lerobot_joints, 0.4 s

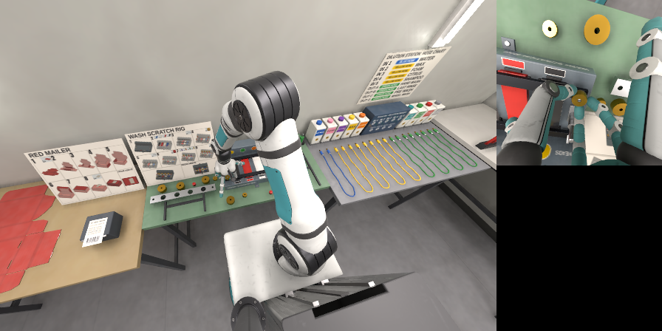R joints -20 30 118 0 32 -28, 492 161 79, 0 0 -100, 67 74 0, 25, tips 0 -20 147, 113 -36 129, 12 16 147, -12 17 147, -111 -36 131. Torso joints 721. Base. Head -14 54. Camera 13 170 837, 56 -15 -81, -25 -97 0
{"j1.pos": -20.3, "j2.pos": 30.3, "j3.pos": 117.7, "j4.pos": 0.5, "j5.pos": 32.0, "j6.pos": -28.0, "grip.pos": 16, "thumb_x.pos": 0.0, "thumb_y.pos": -19.9, "thumb_z.pos": 146.8, "index_x.pos": 113.0, "index_y.pos": -36.5, "index_z.pos": 129.1, "middle_x.pos": 12.1, "middle_y.pos": 16.4, "middle_z.pos": 147.3, "ring_x.pos": -12.2, "ring_y.pos": 16.8, "ring_z.pos": 146.8, "little_x.pos": -110.9, "little_y.pos": -36.1, "little_z.pos": 131.0, "t1.pos": 720.9, "forward.pos": 0.0, "left.pos": 0.0, "turn_left.pos": 0.0, "pan.pos": -14.3, "tilt.pos": 54.4}

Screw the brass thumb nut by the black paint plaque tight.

{"j1.pos": -20.3, "j2.pos": 30.3, "j3.pos": 117.6, "j4.pos": 0.5, "j5.pos": 32.0, "j6.pos": -28.0, "grip.pos": 5, "thumb_x.pos": 0.0, "thumb_y.pos": -10.3, "thumb_z.pos": 141.6, "index_x.pos": 107.0, "index_y.pos": -34.4, "index_z.pos": 134.1, "middle_x.pos": 5.8, "middle_y.pos": 8.8, "middle_z.pos": 142.0, "ring_x.pos": -6.9, "ring_y.pos": 9.3, "ring_z.pos": 142.5, "little_x.pos": -106.0, "little_y.pos": -33.9, "little_z.pos": 135.4, "t1.pos": 720.8, "forward.pos": 0.2, "left.pos": 0.0, "turn_left.pos": 0.0, "pan.pos": -14.3, "tilt.pos": 54.4}
